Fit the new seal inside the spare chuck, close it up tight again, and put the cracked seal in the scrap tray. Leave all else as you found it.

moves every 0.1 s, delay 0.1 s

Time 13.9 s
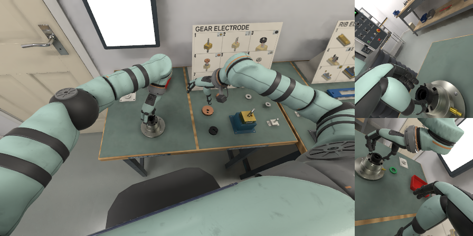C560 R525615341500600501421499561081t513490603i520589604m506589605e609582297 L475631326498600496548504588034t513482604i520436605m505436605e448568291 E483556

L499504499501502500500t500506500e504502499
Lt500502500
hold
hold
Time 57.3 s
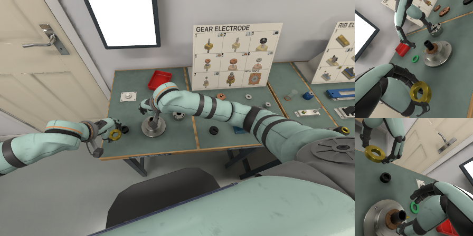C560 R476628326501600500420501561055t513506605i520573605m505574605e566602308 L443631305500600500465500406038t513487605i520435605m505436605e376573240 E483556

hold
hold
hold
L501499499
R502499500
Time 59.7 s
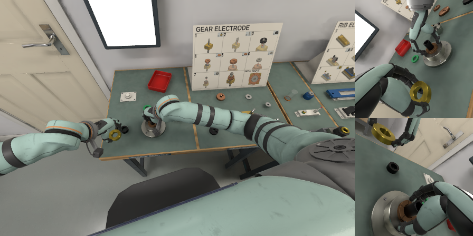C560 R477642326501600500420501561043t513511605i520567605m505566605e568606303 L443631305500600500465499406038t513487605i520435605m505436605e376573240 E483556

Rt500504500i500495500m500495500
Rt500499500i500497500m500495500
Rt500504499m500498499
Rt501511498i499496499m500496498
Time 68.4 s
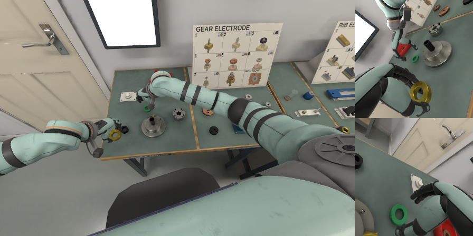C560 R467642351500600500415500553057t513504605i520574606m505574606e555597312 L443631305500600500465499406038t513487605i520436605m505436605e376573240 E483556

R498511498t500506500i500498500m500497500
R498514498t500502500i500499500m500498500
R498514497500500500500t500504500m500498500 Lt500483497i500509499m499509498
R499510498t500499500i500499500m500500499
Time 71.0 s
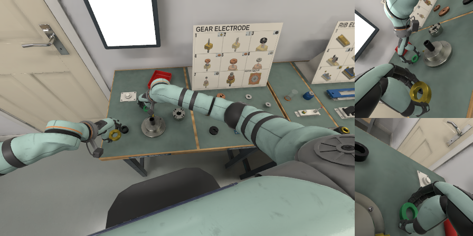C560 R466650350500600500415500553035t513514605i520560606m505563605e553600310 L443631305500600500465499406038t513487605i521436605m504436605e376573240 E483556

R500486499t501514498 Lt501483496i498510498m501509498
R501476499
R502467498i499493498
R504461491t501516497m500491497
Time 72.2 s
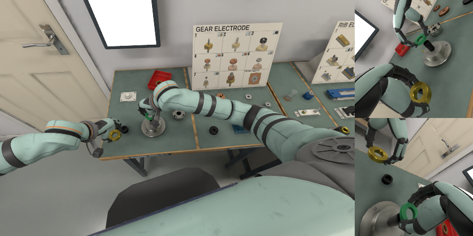C560 R475629326500600501415499553034t513514604i520559605m505562605e567602308 L443631305500600500465499406038t513488604i520436605m505437606e376573241 E483556

hold
hold
hold
R503500498
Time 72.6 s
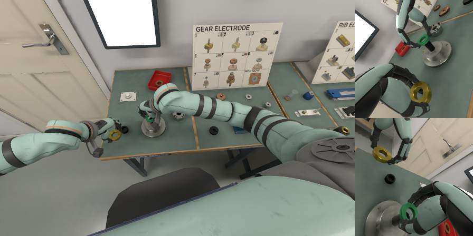C560 R475630325500600500415500553034t513514604i520559605m505562605e567602307 L443631305500600500465499406038t513487604i521436606m505437606e376573241 E483556

R504501498
R503502499
R502503500500499500500
R501502499500493500500
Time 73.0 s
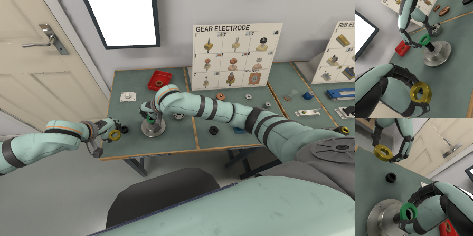C560 R476631325500600500415500553034t513514604i520559605m505562605e568602307 L443631305500600500465499406038t513487604i521436606m505437606e376573241 E483556

R501502499500487500500
R502502499500483500500
R502501499500480500500
R502501499500480500500
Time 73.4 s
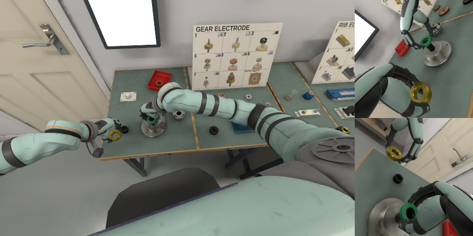C560 R476633325501600501405500530034t513514604i520559605m505563605e571598310 L443631305500600500465499406038t513487604i521436606m505437606e376573241 E483556

R502501499499480500500
R502502499499482500500
R502502499500485500500
R502500499500491500500
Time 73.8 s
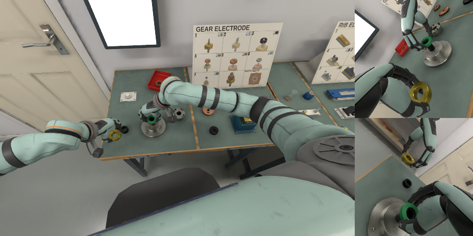C560 R476634325500600501400500503034t513515604i520560605m505563605e571595313 L443631305500600500465499406038t513487604i521436606m505437606e376573240 E483556

hold
hold
R501501499500506500500
R501504499500512500500
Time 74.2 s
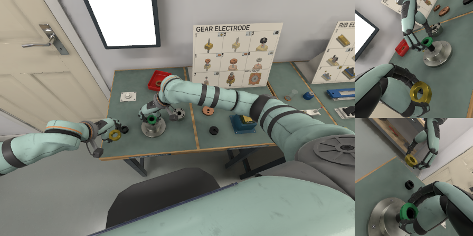C560 R476634325500600500400500504034t513515604i520560605m505563605e571595312 L443631305500600500465499406038t513487604i521436606m505437606e376573240 E483556

R501506499500515500500
R501507499500515500500
R501507498500515500500
R501508498500515500500
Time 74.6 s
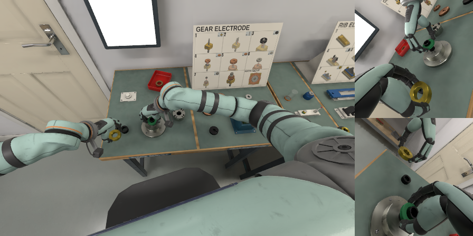C560 R476637325500600500403500523034t512515604i520560605m505563605e571598310 L443631305500600500465499406038t513487604i521436606m505437606e376573240 E483556

R501508499500515500500
R501507499501515500500
R501505499501515500500
R501502499500514500500
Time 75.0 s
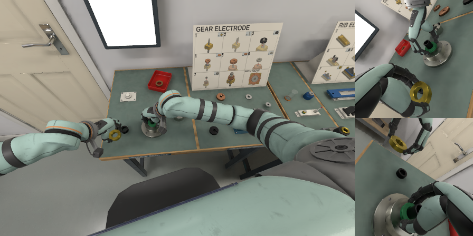C560 R476641325501600500411500546034t512515604i520560605m506563605e570604304 L443631305500600500465499406038t513487604i521436606m505437606e376573240 E483556

R501501499500509500500
Rt503516497m500489497
hold
hold
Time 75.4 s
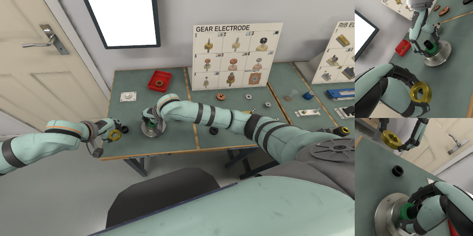C560 R476641325501600500415501553034t513515604i520560605m506563605e569606303 L443631305500600500465499406038t513487604i521436606m505437606e376573240 E483556

Rt501508499i499496499m500494499
Rt499500500i500499500m499500500
Rt500499500i500501500m500501500
Rt500499500i500502500m500502500
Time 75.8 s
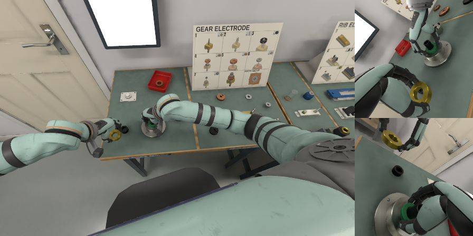C560 R476641325501600500415501553037t512514604i520561606m505565605e569606303 L443631305500600500465499406038t513487604i521436606m505437606e376573240 E483556

Rt500498500i500502500m500502500
Rt500497500i500502500m500502500
R501498499t500492500i500511500m500508500
Rt500487500i500515500m500513500
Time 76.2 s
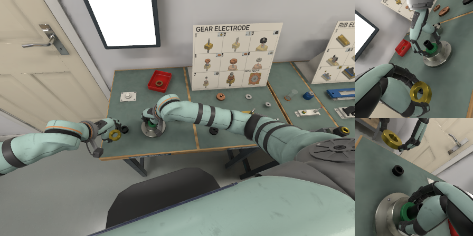C560 R476641325501600500415501553044t512511604i521565606m505569605e568606303 L443631305500600500465499406038t513487604i521436606m505437606e376573241 E483556

Rt500484500i500518500m500516500
Ri499512500m500511500
hold
hold
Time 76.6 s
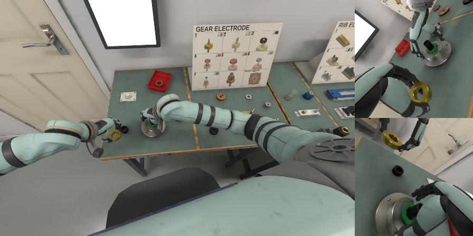C560 R476641325501600500415501553076t512495604i520583606m506584605e569606303 L443631305500600500465499406038t513487604i521436606m505437606e376573241 E483556

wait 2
R501493499 L503497500
R501484499 L507495503
R501477500 L513494506
R500474500500501500500 L520494510
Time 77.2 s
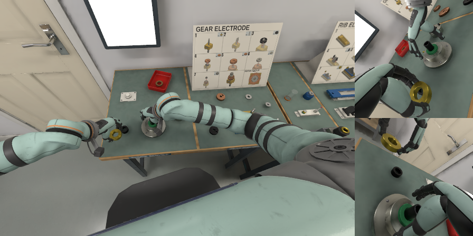C560 R476638325501600500415500553077t512494604i520584606m506584605e568605304 L445630306500600499465499406038t513487604i521436606m505437606e377573242 E483556

R509478505 L527495515
R525486514500502500500 L535497519
R538495520500503500500 L541497522
R546503524500504500500 L543497523
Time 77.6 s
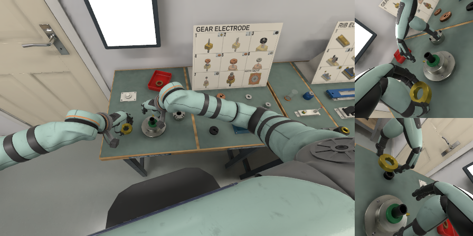C560 R483629329501600500417500555077t512494604i520584606m506584605e577600306 L458629314500600499465499406038t513487604i521436606m505437606e388580257 E483556

R547508525500504500500 L540497521
R545511524500504500500 L535496519
R534513518500503500500 L526498515
R518515509 L516503508
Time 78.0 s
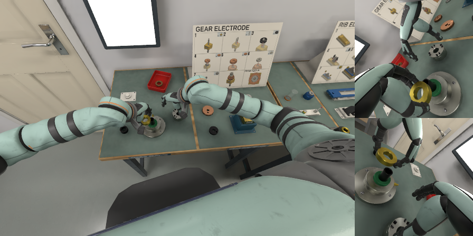C560 R502634340500600500420500560077t512494604i520584606m506584605e591597302 L474629324499600499465499406038t513487604i521436606m505437606e400583269 E483556

R507513504 L507504503
R502505500
hold
hold
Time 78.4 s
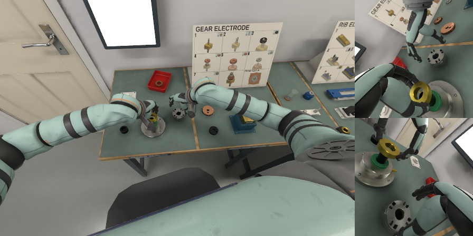C560 R506638342500600500420500560077t512494604i520584606m506584605e592597300 L477630326499600499465499406038t513487604i521436606m505437606e402584270 E483556

hold
hold
Lt502482497i498510498
R498499499
hold
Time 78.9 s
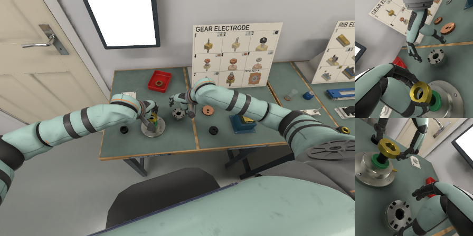C560 R505638342500600500420500560077t512494604i520584606m506584605e592597300 L477630326499600499465499406038t514487604i520436606m505437606e402584270 E483556

R499498499
hold
hold
R500505497t500502501i500499500m500498500 L498500500
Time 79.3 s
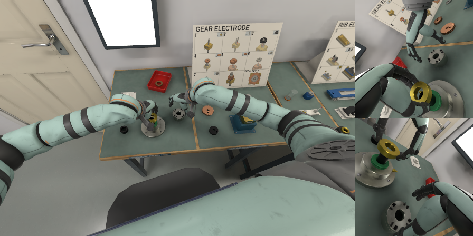C560 R505638342500600500420500560077t512494604i520584606m506584605e592597301 L477630326499600499465499406038t514488604i520436606m505437606e402584270 E483556

R499512495t500505501i501500500m500499500 L497501500
R499516495t501510501i500497500m500496500 L498502500
R500516496t501500500i500501500m500499500 L499502500501502500500
R501512497t500504500i500498500m500496500 L500501499501507500500
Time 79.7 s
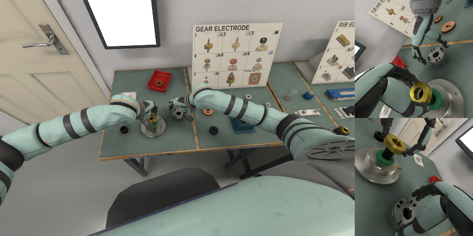C560 R505645340500600500420500560067t513501605i520582606m505581605e591600298 L476632326499600500464500407038t514488604i520436606m505437606e402584269 E483556

R500506498t500495499i500500499m500501500 L500500499500513500500
R500502499t500497499 L500501499500518500500
L499502500500520499500t500482497i499509498
Ri500501500 L500502500500519499500
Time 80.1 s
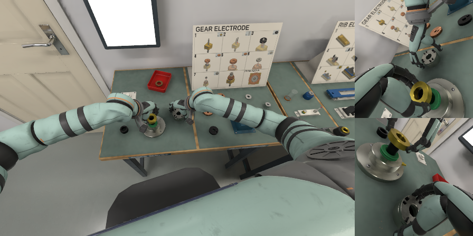C560 R505647340500600500420500560072t513497605i520581605m505582605e591601297 L476633326500600500442500419038t515488604i520437605m505438606e399581270 E483556

L500502500500517500500
L500500500500510500500
hold
hold
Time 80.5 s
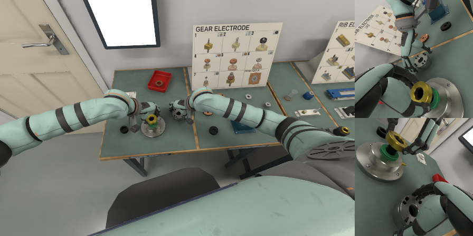C560 R505647340500600500420500560073t513497604i520582605m505582605e591601297 L476634326500600500430500429038t515488604i520437605m505438606e398578271 E483556

Rt500503500i500497500m500498500 L499501500500494500500
Rt500506500i500495500m500495500 L499503500500488500500
Ri500495500 L499505500500487500500t498482497
Rt500505500i500495500m500495500 L499506500500487500500
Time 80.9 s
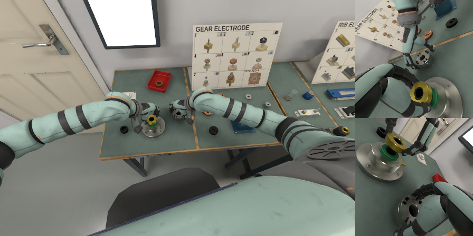C560 R505647340500600500420500560064t513501604i520578605m505578605e591601297 L476636326500600500440500420038t515488604i520437605m505438606e399582269 E483556

Rt500505500i500495500m500495500 L499506500501486500500
Rt500505500i500495500m500495500 L499506500501486500500e506511498
Rt500505500i500495500m500499500 L499504500500486500500
Rt500505500i501500500m500501500 L499503499500487500500
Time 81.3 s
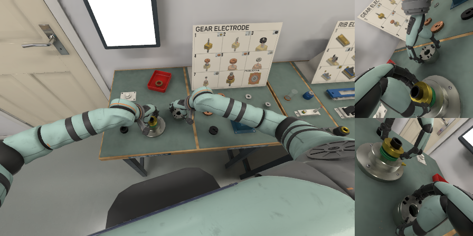C560 R505647340500600500420500560055t513507604i520573605m505575606e591601298 L476638326500600500458500409038t514489605i520437605m506438606e402586268 E483556

Rt500501500i500501500 L500501499500492501500
Rt500506500i500497500m500497500 L500499500
Rt500512499i499493500m500493499
Rt501517499i499490500m500490499
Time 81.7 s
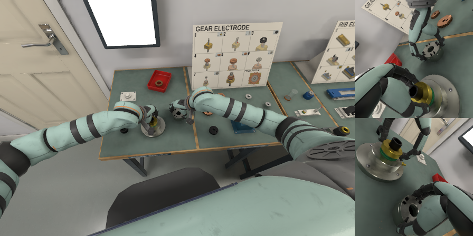C560 R505647340500600500420500560052t513509604i520572605m505574605e591601297 L476639326499600500465499406038t513489605i520437605m506438606e403588268 E483556

hold
Rt501517498i499490500m500491499
Lt500486498i499506499m500505498
Lt500495500i500502500m500502500
Lt500501500i500499500m500499500
Lt500501500m500499500
Lt500501500i500498500m500498500
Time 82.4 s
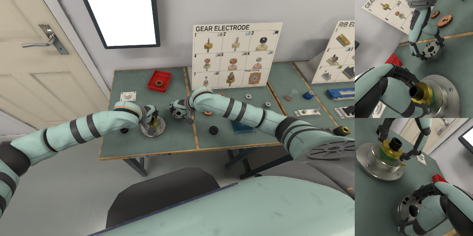C560 R505647340500600500420500560051t513509605i520572606m506574605e591601297 L476639326499600500465499406042t513491605i520436605m506437606e403588268 E483556

Lt500501500i500497500m500497500
Lt500504500i500494500m500493500
Lt499510499i500489500m500487499
Li500490500
Lt500504500m500492500
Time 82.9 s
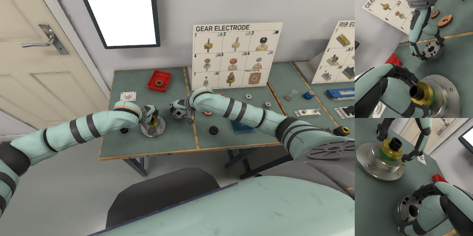C560 R505647340500600500420500560051t513509605i520572606m506573605e591601297 L476639326499600500465499406053t513495605i520430605m506430606e403588268 E483556

Lm500497500
Lt500498500
R500498499
R500493499 Lt500499500i500499500
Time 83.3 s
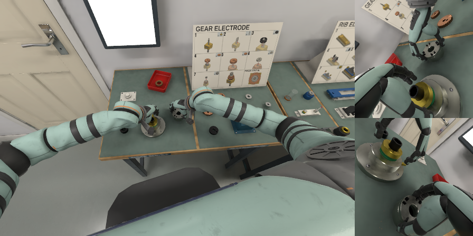C560 R505647340500600500420500560051t513509605i520572606m506574605e591601297 L476639326499600500465499406063t513499604i520424605m506423605e403588268 E483556

R500487499 L499497499
R499477500500497500500 L499490498
R498468499500494500500 L500482498
R493461496500489500500 L498476499501499500500
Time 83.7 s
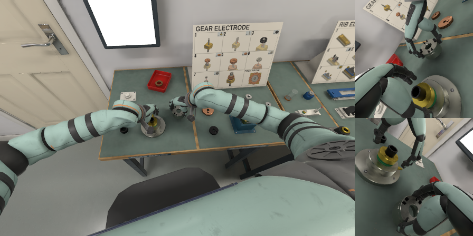C560 R505639340500600500418500557051t513509605i520572606m505574605e593597300 L476635326499600500465499406063t513499604i520423605m506423605e402586268 E483556

R486459493500485500500 L493476498501497500500
R474469486500482500500 L478486496501492499500
R464483479500480500500 L462497494501488499500
R458492476500480500500 L453505491501486500500
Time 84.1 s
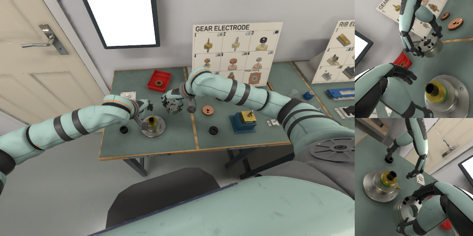C560 R494627335500600500406500533051t513509605i520572606m505574605e586591309 L467629325500600501476501403063t513499604i520423605m506423605e395584264 E483556

R459497476500482500500e465506511 L451508490501485500500
R463501478500485500500 L454511490501486500500
R469504482500488500500 L461513492501488500500e483499476
R482508490500493501500 L476516495501493501500
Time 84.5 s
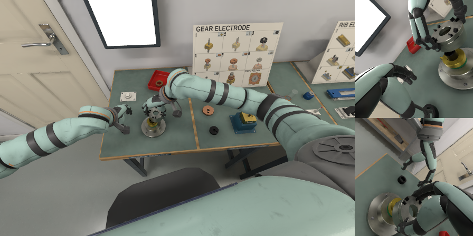C560 R480627326501600500401501512051t513509605i520572606m505574605e576593313 L449634321501600503494503400063t513499604i520423605m506423605e389584254 E483556

R495511497500497501500 L490516497500497501500
R501507499 L498509498
L501502499
hold
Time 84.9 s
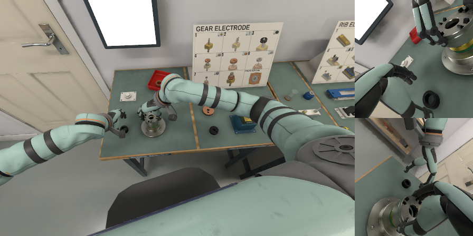C560 R477632325500600500400500507051t513509605i520572606m505574605e571595312 L444639320500600503499503400063t513499604i520423605m506423605e386586249 E483556

hold
R500500499 L500505498t500497500i500504500m500503500
R499502499 L500513497t500494500i500506500m500505500
R499503499 L500517498m500505500
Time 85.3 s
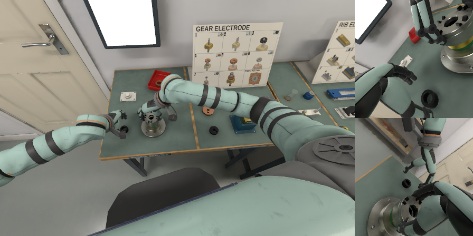C560 R477632325500600500400500508051t513509605i520572606m505574605e571595312 L444642320500600503499503400061t513497604i520425605m506424605e386586249 E483556

R500502499500501500500 L501517499t500495500i500505500m500505500
R500501499500506500500 L501512499t500499500i500501500m500501500
R500501499501512500500 L501506499t500494500i499504500m500503500
R500501498501515501500 L500503499t500498500i500502500
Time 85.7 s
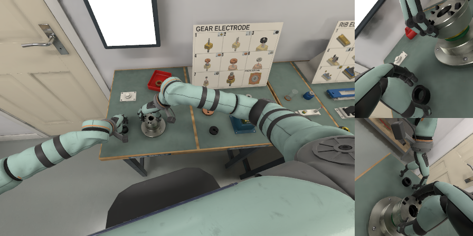C560 R476634325501600500401501517051t513509605i520572606m505573605e571598310 L444649320500600503499503400050t513492604i520430605m506429605e388590247 E483556

R500500498500517501500 Lt500495500i500503500
R500500498500518500500 Lt499500500i500499500
R500501498500517500500 Lt500501500i500499500m500501500
R499502498500516500500 Li500499500
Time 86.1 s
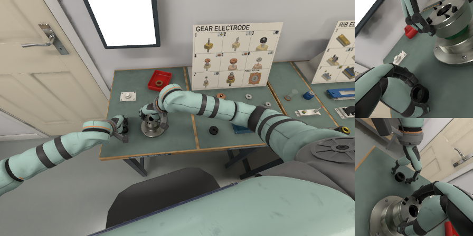C560 R476635325500600500409500542051t512509605i520571606m505573605e570602306 L444649320500600503499503400046t513489604i520431605m506431605e388591247 E483556

R499501498500514500500 L501498499t500501500
R500500498501508500500
hold
R500498498
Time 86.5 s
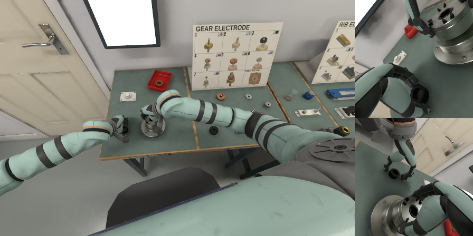C560 R476636325500600501416500554051t512509605i520571606m505573605e568605303 L444649320500600503499503400046t513490604i520431605m506431605e388591247 E483556

hold
Lt500497500i500503500m500503500
R500500499 Lt500495500i500505500m500505500
R500502499 Lt500495500i500505500m500505500
R500501499 Lt500495500i500505500m500505500
R500500499 Lt500496500i500505500m500505500
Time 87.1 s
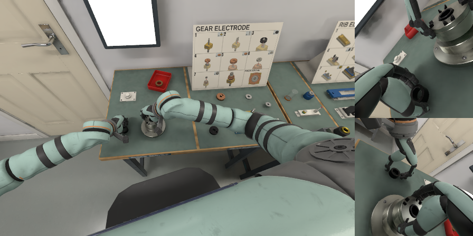C560 R476637325500600501415500553051t512509605i520571606m505573605e568605303 L444649320500600503499503400038t513486604i520436605m505436605e388591247 E483556

R500501499 Lt500496500i500505500m500505500
Lt500496500i500505500m500505500
R500499498 Lt500501500i500505500m499500500
Lt500496499i500501499m500502499
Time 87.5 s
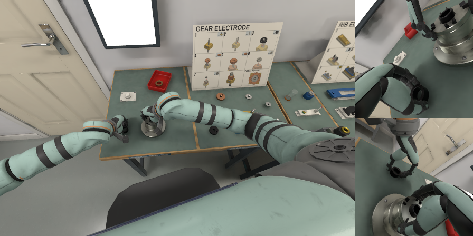C560 R476638325500600501415500553051t512509605i520571606m505573605e568605303 L444649320500600503499503400031t513484605i520441605m506440606e388591247 E483556

Lt500490498i499503499m500504498
Rt503518498i500492499m499492499 Lt501484497i499505499m500507498
Lt501488498i499504500m500505499
Li499505499m500506499
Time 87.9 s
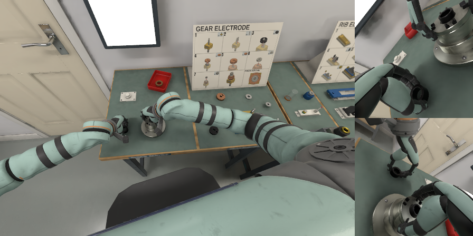C560 R476638325500600501415500553051t512509605i520571605m505573605e568606303 L444649320500600503499503400029t513482604i520441605m505440605e388591247 E483556

R500498499
hold
Rt502513499i499494500m500494500
Rt501505500i500498500m500498500
Rt500499500i500501500m500501500
Rt500499500i500501500m500501500
Rt500498500i500502500m500502500
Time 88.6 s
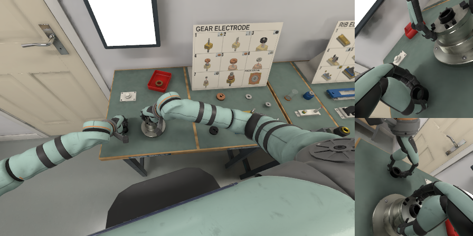C560 R476638325500600501415500553055t512506605i520573605m504575606e568606303 L444649320500600503499503400029t513482604i520441605m505440605e389591247 E483556

Rt500498500i500503500m500503500
Rt500494500i500506500m500506500
Rt500489500i500510500m501510500
Rm501507500
Rt501494500m501503500
